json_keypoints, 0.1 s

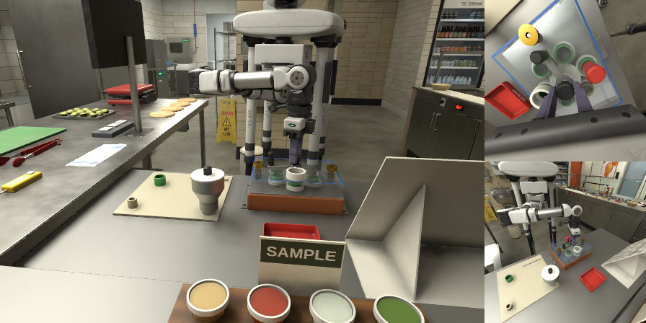R 644 179 127, 0 0 -100, -100 7 0, 31. Base. Camera 1449 338 418, -87 -35 -36, -38 93 1
{"arm": {"points": [644.3, 179.5, 247.1, 669.7, 177.5, 127.1, 618.4, 181.1, 127.2]}, "base": [0.0, 0.0, 0.000]}

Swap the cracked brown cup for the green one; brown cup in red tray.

{"arm": {"points": [642.9, 180.3, 247.1, 661.6, 189.3, 127.1, 624.0, 170.6, 127.2]}}
